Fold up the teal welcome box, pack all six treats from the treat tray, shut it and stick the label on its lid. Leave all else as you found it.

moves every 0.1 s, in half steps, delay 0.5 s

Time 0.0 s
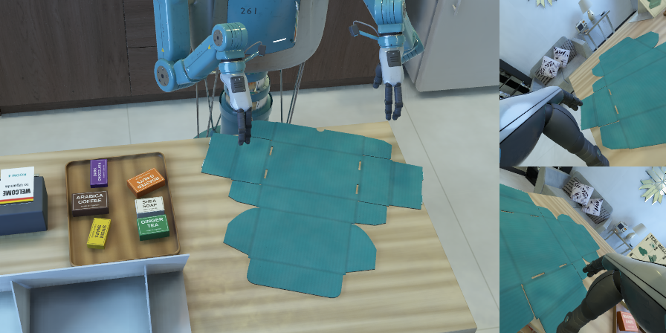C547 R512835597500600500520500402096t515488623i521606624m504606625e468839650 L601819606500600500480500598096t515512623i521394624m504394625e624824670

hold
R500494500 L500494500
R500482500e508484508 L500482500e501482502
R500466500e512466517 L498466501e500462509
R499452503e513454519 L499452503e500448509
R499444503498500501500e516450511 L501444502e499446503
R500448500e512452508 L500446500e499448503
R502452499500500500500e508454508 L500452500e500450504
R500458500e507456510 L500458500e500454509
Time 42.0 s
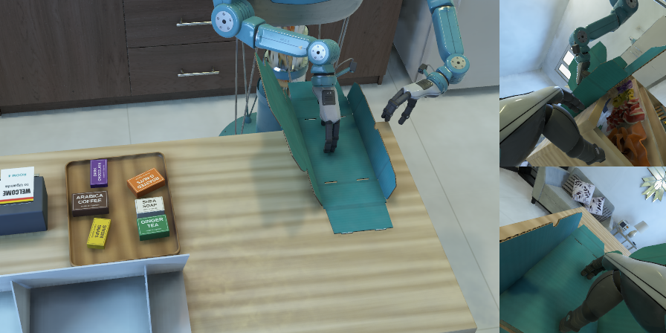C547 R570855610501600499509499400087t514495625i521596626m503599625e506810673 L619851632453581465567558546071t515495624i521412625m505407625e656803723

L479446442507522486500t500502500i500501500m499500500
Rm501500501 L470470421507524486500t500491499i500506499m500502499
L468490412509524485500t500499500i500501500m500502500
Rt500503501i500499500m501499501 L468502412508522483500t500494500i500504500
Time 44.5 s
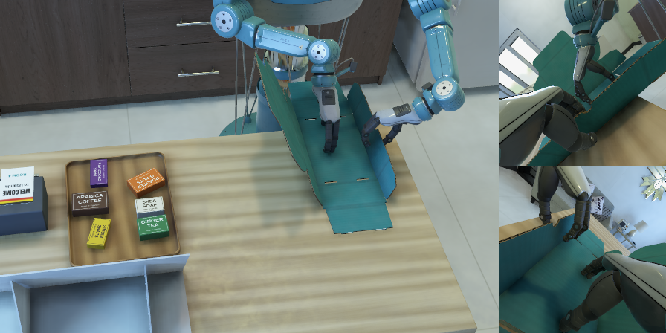C547 R570853610500600500508500400086t515497625i521597626m504598625e505810673 L600847597472596495595528516029t515475624i521431625m504432625e633783666

Lt500496500i500504500m500505500
Lt500496500i500504500m500505500
Lt500496500i500504500m500505500
Lt500496500i500504500m500505500
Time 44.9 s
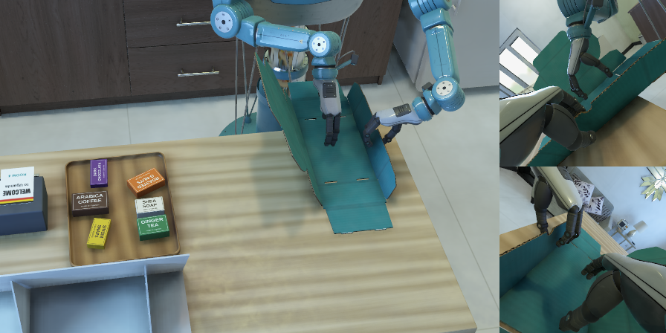C547 R570849610500600500508500400088t515496624i521598625m504598625e505809672 L600847598472596495595528516021t515473624i521435625m504437625e633783666

L499500503t499496500i500505500m500505500
Lt499496500i500505500m500505500
Lt500496500i500505500
L500500500t500496500i500505500m500500499
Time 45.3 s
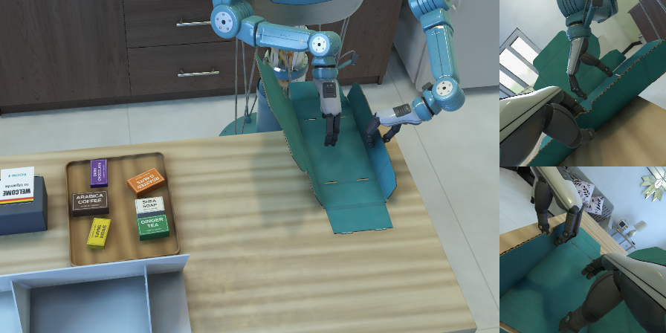C547 R570849610500600500508500400088t515495624i521598625m504599625e505809672 L600847598472596495595528516011t516468624i521440625m504443625e633783666

Lt501493498i500504498m500503498
Lt503478490i499513493m500509495
Lt505465481i498521487m501514492
Lt505464479i498523487m501515492e507490497
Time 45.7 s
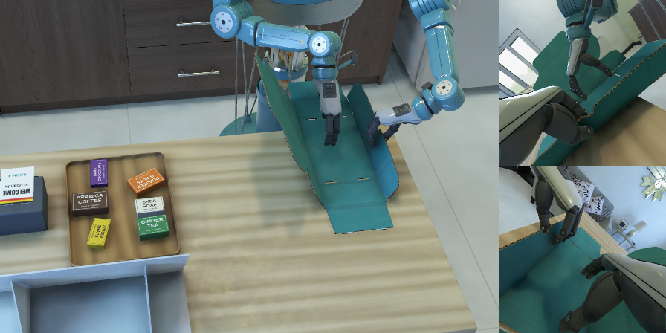C547 R570849610500600500508500400088t515495624i521598625m504599625e505809672 L600847598472596495595528516002t515464624i521446625m504448626e633784666

Lm502515492
Lt506464480e511486495
Lm501516491
Le510486493
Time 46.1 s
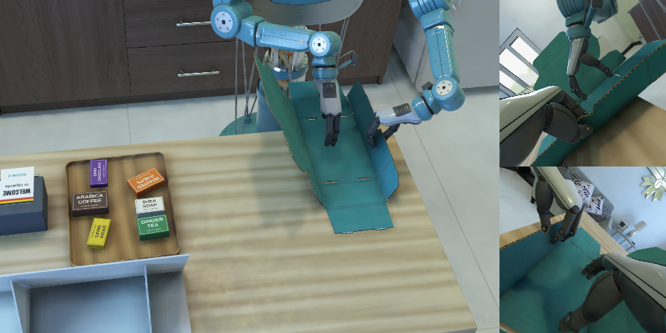C547 R570849610500600500508500400088t515495624i521598625m504599625e505809672 L600847598472596495595528516000t515461623i521449624m502449625e633784666

hold
R498500501500498500500 L501502502502498499500e516488502
R496502500500492500500 L500502509502492499500e539504520
R494502501500484500500 L499502518500484500500e565514544
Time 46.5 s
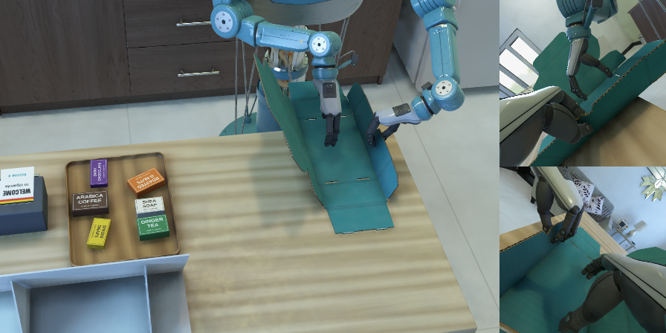C547 R570849610500600500508500400088t515495624i521598625m504599625e505809672 L600847598472596495595528516000t515461623i520449624m504449625e635781665

R492500501500476500500 L497500528498476501500e577518560
R489500500500470500500 L495500537500470500500e576512565
R487500499500468500500 L494500540500466500500e571504563
R488500497500468500500 L493500538501466502500
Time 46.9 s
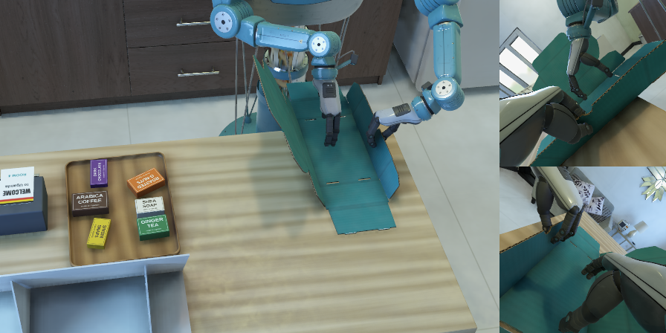C547 R569849610500600500512500401088t515495624i521598625m504599625e504809672 L600847599473596494594528520000t515461623i520449624m503449625e640780666

R488500497500468500500 L490500537501466502500
R488500499502468499500 L488500533500468500500
R489502500502472499500 L487500530500472500500
R491500500500474500500 L485502526500474500500t505464479i499521488
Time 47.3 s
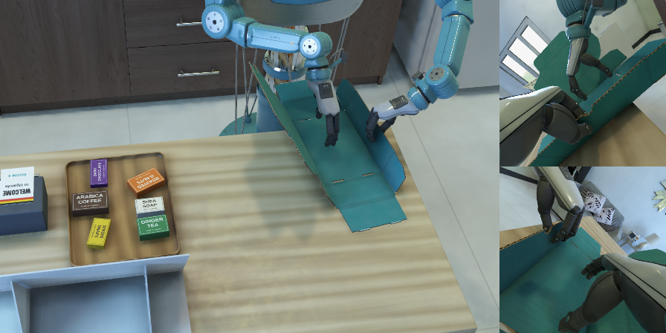C547 R567849610500600500530500405088t515495624i521598625m504599625e497809670 L599847605475596489589527537000t515461623i520449624m503449625e655782679

R493500499500478500500 L485502526501478502500e517480504
R494500496500480500500 L486502523502480504500e511506519
R495500498500482500500 L485500522501482502500e502534534
R495498498500482500500 L488500518500482500500e495550548
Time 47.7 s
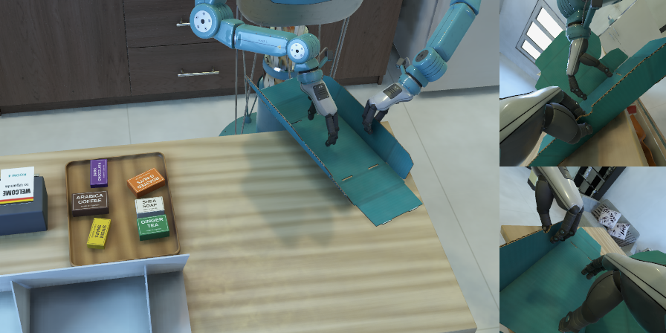C547 R565849610500600500553500415088t515495624i521598625m504599625e490808667 L597847612479596483577527558000t515461623i520450624m503449625e664778685

R494498496502478499500 L489502520500476500500
R493500494502472499500 L486502523500470500500
R494502496500468500500 L483502527500466500500
R494500496500468500500 L480500529500466500500
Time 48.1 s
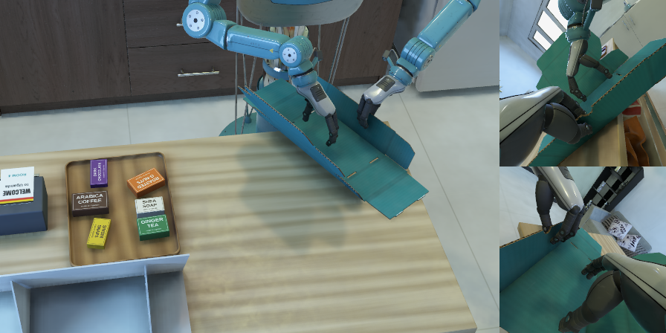C547 R563849609500600500564500423088t515495624i521598625m504599625e486806665 L594847617480596481569528566000t515461623i521449624m503449625e667778689

R495500498500468500500 L477502528499466498500
R494498496500468500500 L476502526499466498500i498520489m502517490
R494500496500468500500 L476502524500466500500
R495500493502468499500 L474502525500466500500
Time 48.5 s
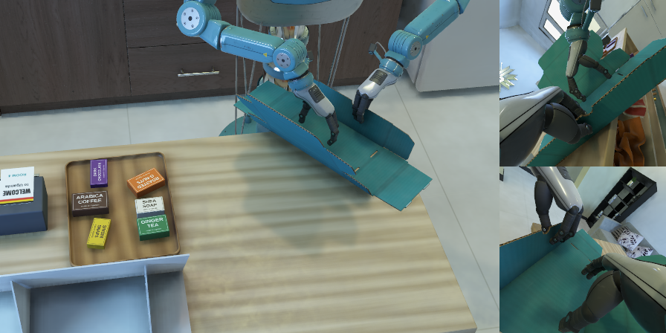C547 R562849608500600500579500439088t515495624i521598625m504599625e482803661 L590847623484596477552528580000t514461623i521450624m503448626e662792702

R496500495502468499500 L471502524502466499500
R497500499500468500500 L468504523502466499500
R499500498500468500500 L468504521500466500500e428534530
R500500496500468500500 L469506520499468498500m502518489
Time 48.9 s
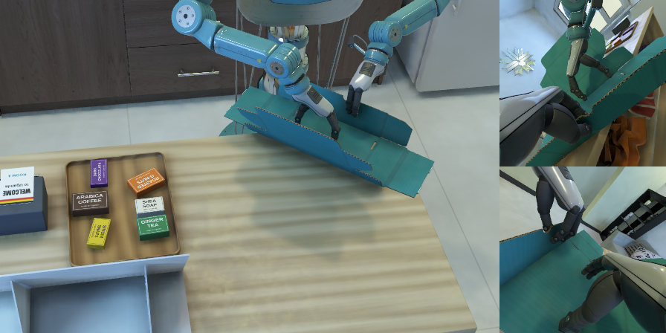C547 R561849608500600500590500456088t515495624i521598625m504599625e480799657 L587847627489596473534529589000t514461623i521450624m504448626e652804713

R501500497500466500500 L470506517501468497500
R501500497500466500500 L467504514502468499500
R501500497500468500500 L464504513502468499500i498518490m502519488e428514505
R503500497500468500500 L464506512502468499500e431510497
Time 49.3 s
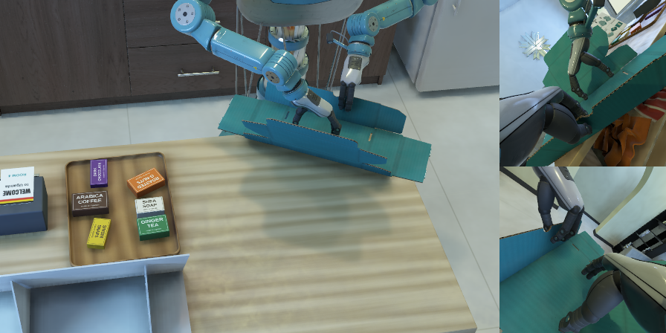C547 R560849607500600500598500479088t515495624i521598625m504599625e480795653 L581847632496596472511528595000t514461623i522450624m504448626e638812721

R504500498500468500500 L465504509500468500500
R505500498500468500500 L466504506500468500500
R504500498500474500500 L469502505502474499500
R504498498500482500500 L476500504502482499500
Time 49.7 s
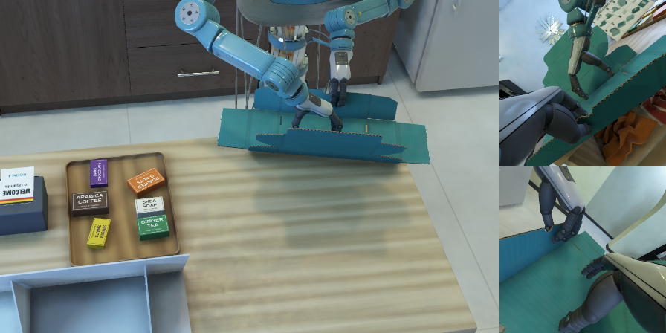C547 R561849606500600500600500506088t515495624i521598625m504599625e484793649 L574847635504596472486528595000t514461623i521450624m504448626e623816724

R500500500501490502500 L486500502500490500500
R500500500
hold
hold
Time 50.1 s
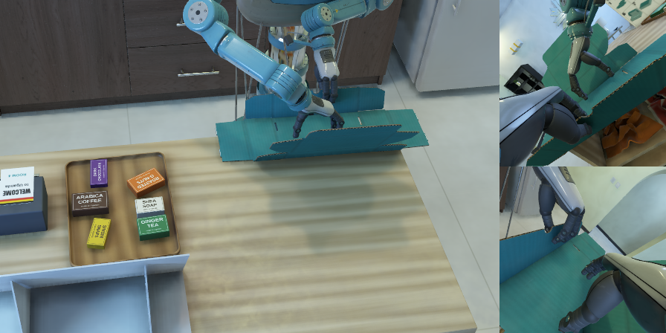C547 R562849606500600500596500526088t515495624i521598625m504599625e489790646 L568847637510596474467528590000t513461623i520450624m505448626e608817724

R505500502500506500500 L511502500500504500500
R510500502500510500500 L522500499500508500500
R512500503500510500500 L528502499500510500500
R512502501500510500500 L526502500500510500500
